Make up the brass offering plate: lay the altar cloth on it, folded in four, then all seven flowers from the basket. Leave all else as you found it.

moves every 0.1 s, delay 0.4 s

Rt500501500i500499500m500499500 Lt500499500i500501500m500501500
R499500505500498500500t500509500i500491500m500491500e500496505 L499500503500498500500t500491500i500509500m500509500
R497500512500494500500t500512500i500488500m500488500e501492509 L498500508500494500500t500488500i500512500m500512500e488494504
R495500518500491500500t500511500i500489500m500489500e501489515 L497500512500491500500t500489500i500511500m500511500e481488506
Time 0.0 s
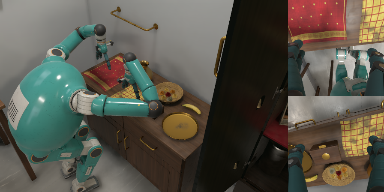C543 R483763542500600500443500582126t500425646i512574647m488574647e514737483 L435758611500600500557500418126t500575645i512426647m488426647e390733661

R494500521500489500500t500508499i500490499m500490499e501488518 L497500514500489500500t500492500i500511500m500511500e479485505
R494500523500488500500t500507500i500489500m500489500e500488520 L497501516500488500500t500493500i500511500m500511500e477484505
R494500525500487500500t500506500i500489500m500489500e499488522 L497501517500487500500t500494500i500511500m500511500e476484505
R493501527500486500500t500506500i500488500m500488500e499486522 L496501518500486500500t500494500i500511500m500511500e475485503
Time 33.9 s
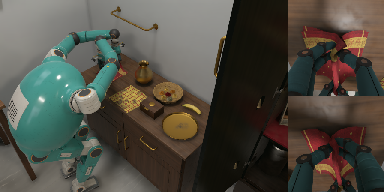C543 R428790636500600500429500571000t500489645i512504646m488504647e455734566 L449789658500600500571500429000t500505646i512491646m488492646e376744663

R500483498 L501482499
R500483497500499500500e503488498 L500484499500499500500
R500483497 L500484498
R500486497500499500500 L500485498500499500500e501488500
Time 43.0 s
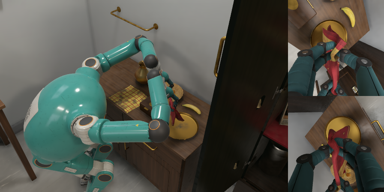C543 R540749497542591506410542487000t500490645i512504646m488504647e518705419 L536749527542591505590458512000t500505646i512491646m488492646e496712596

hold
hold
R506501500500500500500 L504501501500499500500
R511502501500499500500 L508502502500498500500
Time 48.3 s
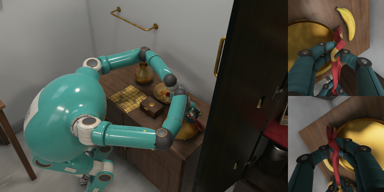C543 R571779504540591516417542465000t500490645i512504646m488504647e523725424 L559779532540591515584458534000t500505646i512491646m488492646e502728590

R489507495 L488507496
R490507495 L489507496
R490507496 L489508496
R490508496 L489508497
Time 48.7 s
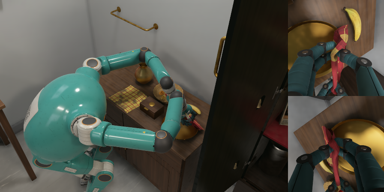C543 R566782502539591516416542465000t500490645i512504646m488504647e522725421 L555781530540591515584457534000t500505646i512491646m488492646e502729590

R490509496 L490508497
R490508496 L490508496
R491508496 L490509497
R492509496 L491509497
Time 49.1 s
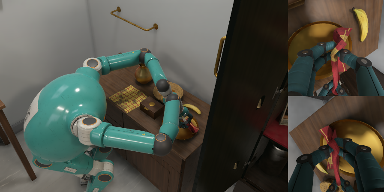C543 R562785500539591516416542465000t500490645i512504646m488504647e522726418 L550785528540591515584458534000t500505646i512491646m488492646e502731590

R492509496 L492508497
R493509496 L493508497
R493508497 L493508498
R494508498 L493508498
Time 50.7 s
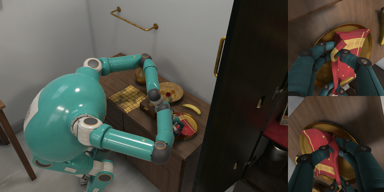C543 R551797495539591516416542465000t500490645i512504646m488504647e520732412 L539797524540591515584458534000t500505646i512491646m488492646e502739588

R500500499500500501500t500498498i500507499m500506499 L500499501t500504498i500496499m500495499
Rt500481500i500523501m500523500 L500499500500499501500t500523500i500480500m500480500
R500499499499500501500t500475501i500528501m500527501 L500499500500499501500t500527500i500475500m500475500e501496500
R500499500499500501500t500477501i500525501m500525500 L500499499499500501500t500526501i500478501m500478501
R500499501500500501500t500489500i500514500m500514500 L500499500499500502500t500513500i500488500m500488500
R499500500500500502500i500511500
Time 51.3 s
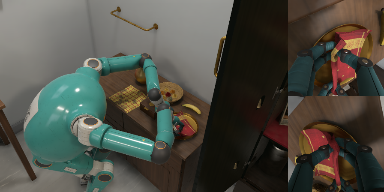C543 R551797495538591515416541465000t500489644i512506646m488507646e520732413 L539797524539591515584459534000t500507645i512490646m488490646e502739589

Ri500510500m500502500 L499500499i500494500
R499501500499500502500i500510501 L499500499500501501500i500493501
Ri500510501 L499500500499501502500
L500500500i500493501
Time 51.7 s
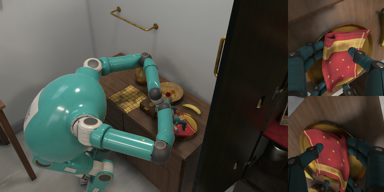C543 R551796495537592515415540465048t500465645i512528646m488533647e520732413 L539796524536592514585461535049t500534646i512470646m488467647e502738589

R499501500500500501500i500509501 L500500500i500493501
R499501500500500502500 L500500500500500501500i500493501
L499500500i500493501
R500501500499500501500i500508502 L499500500499500501500i500493501
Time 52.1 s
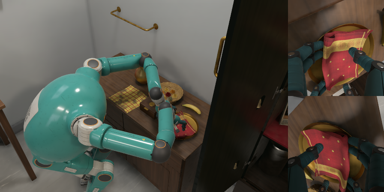C543 R551796495535593514415538464051t500465645i512532646m488534647e520731413 L539796524535593513586463535051t500535646i512468646m488466646e502738589

R499501500499500502500i500507502 L500500500499500502500
hold
R500500501i500499500 L500500500
Ri500495499 Li500496500
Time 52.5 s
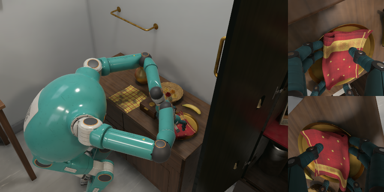C543 R551796495534593513414536464052t500465645i512535646m488534647e521731413 L538796524534593513587464535052t500535646i512466646m488466646e502738589

Ri500494499 Li500497500
Li500498500
Ri500496500 Li500499500
R500498500500500501500 L500499500500500501500t500496500i500502500m500504500
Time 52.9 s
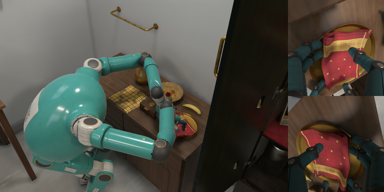C543 R550796495532594513413534464055t500465645i512540647m488534647e521731414 L538796524532594512587466535053t500535646i512464647m488466646e502737589

R499492499499501502500i500495499 L499493499499500502500i500505500
R498486499499502504500 L498486498498500503500
R497482498498502505500i500499500 L497481499498500504500i500505500
R496481497498502506500i500501500 L498480500499500505500t500497500i500501500m500502500
R494482497498505506500e500486503 L499482501499501505500t500499500i500503500m500501500
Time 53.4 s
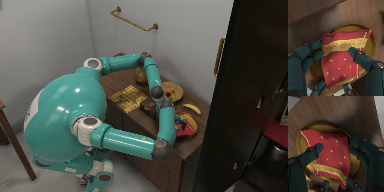C543 R550796495531594512413533464052t500465645i512535647m488534647e521731414 L538795524531594512588467535051t500533646i512464647m488467647e502737589

R493485496498508506500i500501500 L499484503498502505500t500501500i500502500
R491486495499511505500 L500485508498502504500t500501500
R488486493500513505500 L500486513499503504500
R486486491500515505500 L500486519499504504500
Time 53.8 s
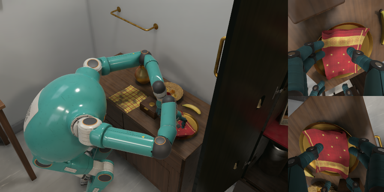C543 R549788494524597509410526466052t500465645i512533646m488534647e521727415 L537787523525596510590473535044t500530646i512468647m488470647e502734590

R485488491499515505500 L500487524499504504500
R483489490499515505500 L501489527499504504500
R482490489500516505500 L502490529499504505500
R483491489500516505500 L501493530499504505500
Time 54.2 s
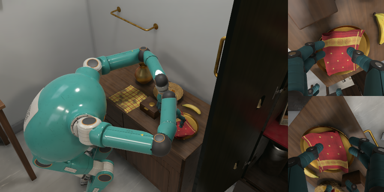C543 R544782491518598504403518482052t500465645i512534646m488534647e520723415 L537781527520598506592479532044t500531646i512470647m488470647e500731593

R483493490499516505500 L500495530499504504500
R483495490500516505500 L500498529499504504500
R484496491501516504500e495494491 L500500528499504504500
R484497490500516503500 L499502527500505503500e486496516
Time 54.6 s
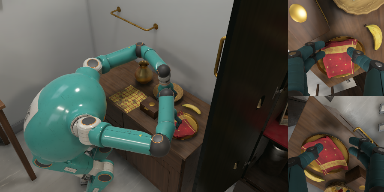C543 R537777486511599500401511506052t500465645i512534646m488534647e519720412 L537776539513599504595486527044t500531646i512470647m488470647e495728602

R485497491500516502500 L499503527500505503500
R486497492501515502500 L498504527500505503500
R486498492501514502500 L498506527500504503500
R486498492501514502500 L498507526500504502500
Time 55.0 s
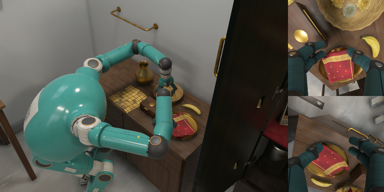C543 R529775481505600498405506529052t500465645i512534646m488534647e517718409 L536775552508600501597492521044t500531646i512470647m488470647e489728610

R487498493501513501500 L498507525500504502500
R489499494500512501500 L498508523500504502500
R490499494500511502500 L499509521500503502500
R491499495501509502500 L499509519500503502500
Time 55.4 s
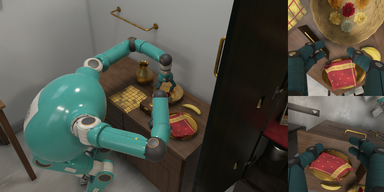C543 R523774478502600499413503550052t500465645i512534646m488534647e515716405 L535778563504600500599496514044t500531646i512470647m488470647e482727616

R492500495501508501500 L498507516
R495500497 L499505510500501501500
R498500499
hold
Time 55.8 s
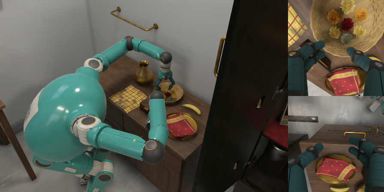C543 R518773475500600499424501565052t500465645i512534646m488534647e513716401 L534781573501600500600499509044t500531646i512470647m488470647e477728621

hold
L499504500500499500500t500497500i500504500m500503500
L499509500500497500500t500495499i500504499
L499515500500496500500t500497500i500503500m500503500
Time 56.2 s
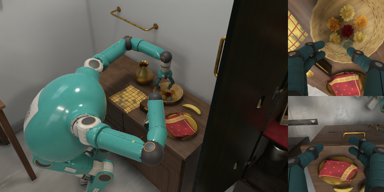C543 R516773474500600500427500569052t500465645i512534646m488534647e512715399 L534783577500600500600500507044t500531646i512470647m488470647e475728622

L499518500500495500500t500494499i500504499m500504499
L499520500500494500500t500500501i500501500m500501500
L499519500500494500500t500501500
L500516500500495499500
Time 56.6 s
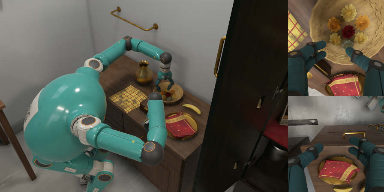C543 R516773474500600500427500568052t500465645i512534646m488534647e512715399 L533785577500600500600500510038t500528645i512473646m488472647e475729623

L500512500500496499500
L499506500500498500500
hold
hold
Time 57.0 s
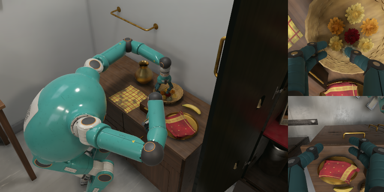C543 R516773474500600500427500568052t500465645i512534646m488534647e512715399 L533794577500600500598500518036t500527645i512474646m488474646e474732623

hold
L501503501
L501506501500500501500
L500509500499500502500
L500510500499500502500
L500509501500500502500
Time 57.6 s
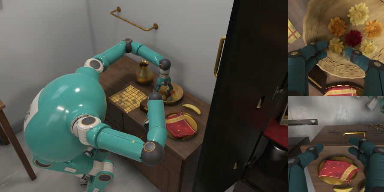C543 R516773474500600500427500568052t500465645i512534646m488534647e512715399 L533796577500600500598500521037t500528645i512474646m488474646e474733623

L501507501
L501504500m500499500
hold
hold
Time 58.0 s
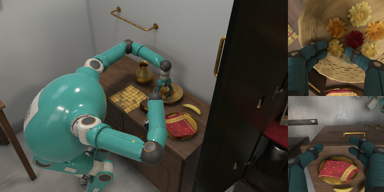C543 R516773474500600500427500568052t500465645i512534646m488534647e512715399 L533799577498600499598502521037t500528645i512474646m488474646e475735622

hold
Lt500496500i500503500m500503500
Li500504500m500504500
Lt500496500m500505500
Lt500496500i500504500m500505500
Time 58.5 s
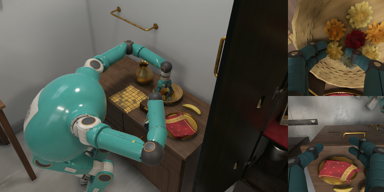C543 R516773474500600500427500568052t500465645i512534646m488534647e512715399 L533801577497600499598503521037t500528645i512474646m488474646e475736622

Lt500496500i500504500m500504500
Lt500501500i500504500m500499500
Lt500501500i500504500
Li500504501
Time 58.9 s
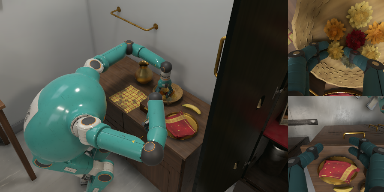C543 R516773474500600500427500568052t500465645i512534646m488534647e512715399 L533801577497600499598503521029t500524645i512478646m488478646e475736622

Li500504500
Lt500498500i500501500m500502500
Lt500496499i500501499m500503499
Li500501499
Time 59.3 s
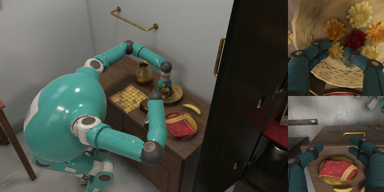C543 R516773474500600500427500568052t500465645i512534646m488534647e512715399 L533801577497600499598503521027t500524646i512482646m488477647e475736622

Lt500496499i500502499m500503499
hold
hold
L500492499e502493499
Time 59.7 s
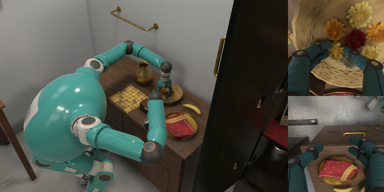C543 R516773474500600500427500568052t500465645i512534646m488534647e512715399 L533801577497600499598503521025t500523645i512483647m488478646e475736622

L501485497
L502480494
L502480491
L504480487
L506480482500501500500
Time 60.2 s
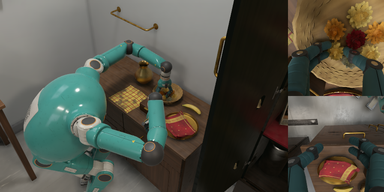C543 R516773474500600500427500568052t500465645i512534646m488534647e512716399 L533800577497600499598503521025t500522645i512483646m488478646e476735622

L508481477
L509483472
L511485466
L512487462500501499500
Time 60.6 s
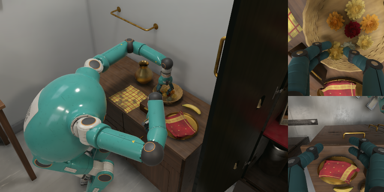C543 R516773474500600500427500568052t500465645i512534646m488534647e512716399 L534792573497600499598503521025t500522645i512483646m488478646e478732620

L513490458t500496499i500503499m500503499
L514492456500501499500
L515495454
L515498453
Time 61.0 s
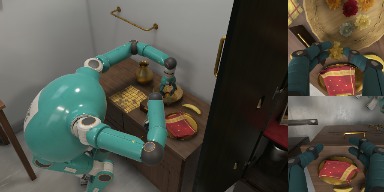C543 R516773474500600500427500568052t500465645i512534646m488534647e512716399 L538784561497600499598503520025t500522645i512483646m488478646e486731613

L515502453500501499500e520498459
L515505454
L514509457
L512512460500501499500
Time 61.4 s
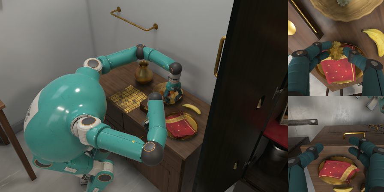C543 R516773474500600500427500568052t500465645i512534646m488534647e512716399 L545780542498600499598502518024t500522645i512483646m488479646e497731599

L511513465
L510515470
L508517475500501499500
L506519480
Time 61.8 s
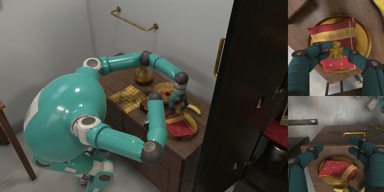C543 R516773474500600500427500568052t500465645i512534646m488534647e512715399 L552782523498600499598502517024t500522645i512483646m488479646e506731580

L504519485
L503520489
L502519493
L501517496
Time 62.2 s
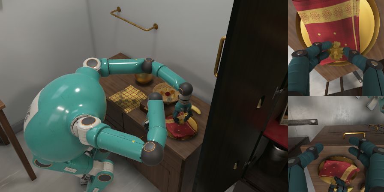C543 R516773474500600500427500568052t500465645i512534646m488534647e512715399 L557789509499600500599501516024t500522645i512483646m488479646e509734566

L501510499
hold
hold
hold
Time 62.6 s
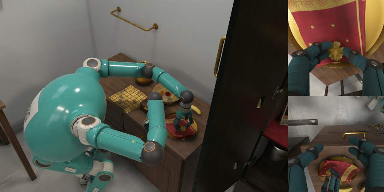C543 R516773474500600500427500568052t500465645i512534646m488534647e512715399 L558797504499600500599501516024t500522645i512483646m488479646e509738560

Lt500497499i500502500m500503500
Lt500499500i500501500m500501500
Lt500501500i500499500m500499500
Lt500502500i500498500m500498500
Lt500504500i500496500m500496500
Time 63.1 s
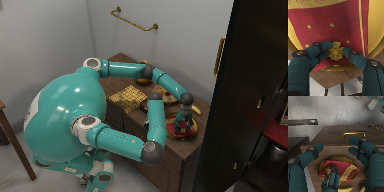C543 R516773474500600500427500568052t500465645i512534646m488534647e512715399 L558800504500600500599501516024t500522645i512483646m488479646e509739560

Lt500505500i500495500m500495500
Lt500505500i500491500
Li500492500m500497500
Lt500502500
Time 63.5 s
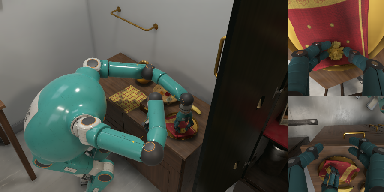C543 R516773474500600500427500568052t500465645i512534646m488534647e512715399 L558800504500600500599500516027t500523645i512482646m488477646e509739560

hold
hold
hold
L499493501
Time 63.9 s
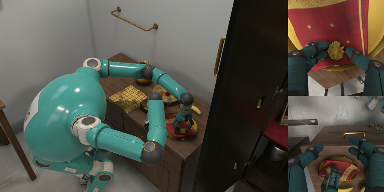C543 R516773474500600500427500568052t500465645i512534646m488534647e512715399 L558800504500600500599500516038t500529645i512475647m488473646e509739560

L499485502
L499480506500501500500
L497480510500502500500
L496480515500504500500
L496481520500506500500
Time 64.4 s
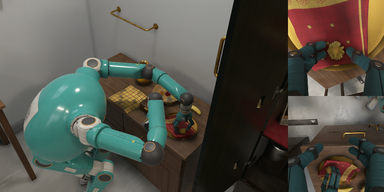C543 R516773474500600500427500568052t500465645i512534646m488534647e512715399 L558799504500600500599500516041t500529646i512472647m488472646e509739560

L495482526500507500500
L494484532500507500500
L493486538500507501500
L492489542500506501500
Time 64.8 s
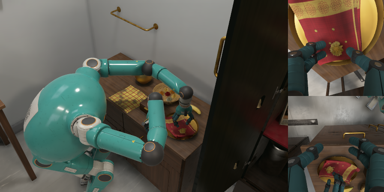C543 R516773474500600500427500568052t500465645i512534646m488534647e512715399 L557790508500600500599500512041t500529646i512472647m488472646e509735565

L491491544500506500500
L491494546500507500500
L491498547500507501500
L491501547500507501500
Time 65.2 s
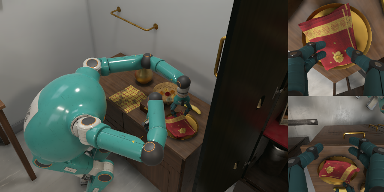C543 R516773474500600500427500568052t500465645i512534646m488534647e512715399 L554783522500600500600500502041t500529646i512472647m488472646e506731579

L491504545500507500500
L491506542500506500500
L492509538501506501500
L494512534501507501500
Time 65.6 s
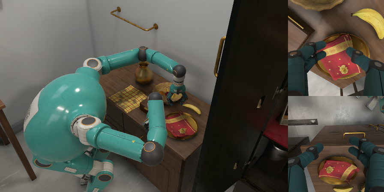C543 R516773474500600500427500568052t500465645i512534646m488534647e512715399 L550780541500600499600500492041t500529646i512472647m488472646e499730596

L495514528500507500500
L495515523500506500500
L496516518500505500500
L498516512500503500500
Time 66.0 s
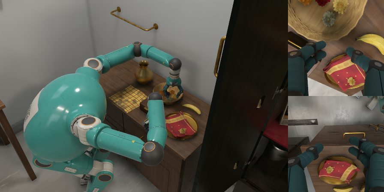C543 R516773474500600500427500568052t500465645i512534646m488534647e512715399 L546783560500600500598500482041t500529646i512472647m488472646e490731609

L499515508
L499513504
L500508502
L500502500
